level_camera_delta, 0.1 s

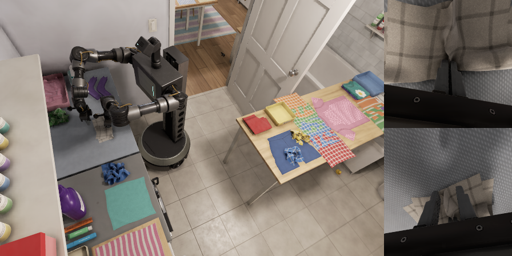R -614 1325 905, 3 100 -5, -21 5 98, 28. L -493 1381 914, -23 97 -1, -8 0 100, 2. Base. Camera 2238, 8 83 56, 100 -9 0

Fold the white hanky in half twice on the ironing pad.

R494493522493517496506 L499500500500500500501 B500500500
